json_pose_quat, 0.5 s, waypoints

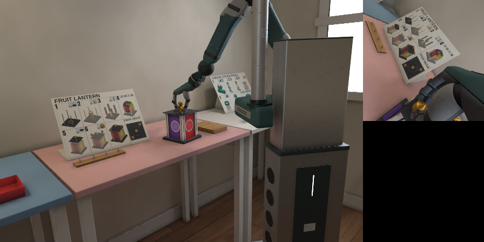R 315 411 177, 10 6 -99, 49 86 10, 16, tips 15 28 124, 22 58 125, 4 61 125. Base. Camera -990 573 437, 96 -12 -24, -14 -99 -4
{"arm": {"position": [0.315, 0.411, 0.177], "rotation": [0.039, 0.257, 0.965, 0.043], "gripper": 0.016, "thumb": [0.015, 0.028, 0.124], "index": [0.022, 0.058, 0.125], "middle": [0.004, 0.061, 0.125]}, "base": [0.000, 0.000, 0.000]}

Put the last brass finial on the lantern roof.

{"arm": {"position": [0.315, 0.411, 0.173], "rotation": [0.040, 0.257, 0.965, 0.044], "gripper": 0.001, "thumb": [0.016, 0.035, 0.122], "index": [0.021, 0.053, 0.124], "middle": [0.004, 0.059, 0.124]}}
